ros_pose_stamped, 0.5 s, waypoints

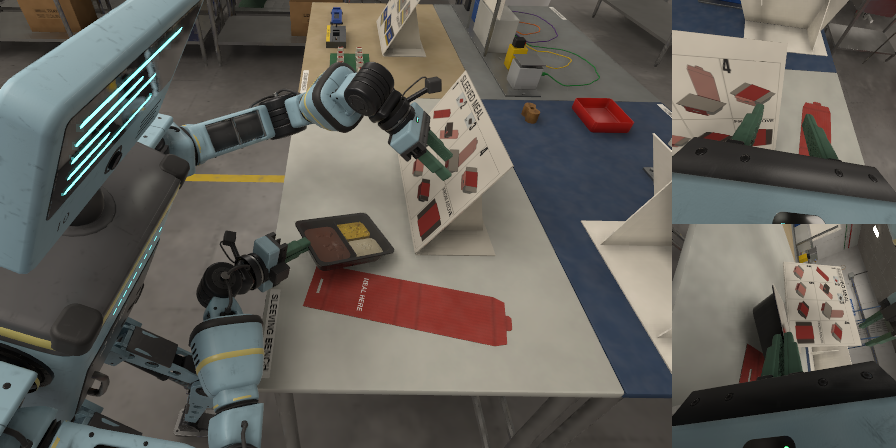R 384 212 942, 61 76 -23, 21 12 97, 3. L 659 298 1117, 76 -11 -64, -14 -99 0, 55. Base. Camera 499 -370 1593, -5 71 -70, 100 9 1
right_pose: {position: {x: 0.3842, y: 0.2123, z: 0.9424}, orientation: {x: 0.293, y: 0.727, z: 0.594, w: 0.183}}
right_gripper: {position: 0.0033}
left_pose: {position: {x: 0.6586, y: 0.2982, z: 1.1165}, orientation: {x: 0.904, y: -0.065, z: 0.421, w: 0.032}}
left_gripper: {position: 0.0550}
base: {forward: 0.0000, left: 0.0000, turn_left: 0.000}

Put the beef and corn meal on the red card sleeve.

right_pose: {position: {x: 0.3876, y: 0.1812, z: 0.9418}, orientation: {x: 0.218, y: 0.753, z: 0.609, w: 0.122}}
right_gripper: {position: 0.0002}
left_pose: {position: {x: 0.6585, y: 0.2982, z: 1.1166}, orientation: {x: 0.904, y: -0.065, z: 0.421, w: 0.032}}
base: {forward: 0.0001, left: -0.0001, turn_left: 0.000}
